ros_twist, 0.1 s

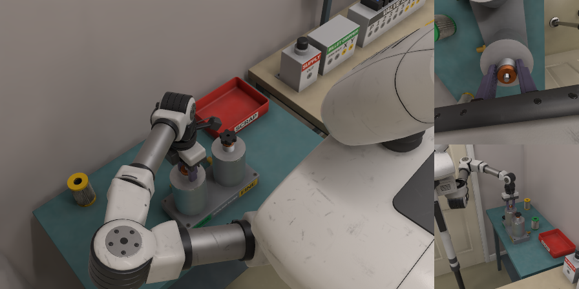R 600 15 181, 0 0 -100, -100 8 0, 32. Base. Camera 63 400 1091, 46 -42 -78, -71 -70 -4

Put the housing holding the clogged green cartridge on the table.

twist: {linear: {x: 0.001, y: -0.006, z: 0.025}, angular: {x: 0.00, y: 0.00, z: 0.00}}
gripper: {position: 0.000}
cmd_vel: {linear: {x: 0.000, y: 0.000}, angular: {z: 0.00}}
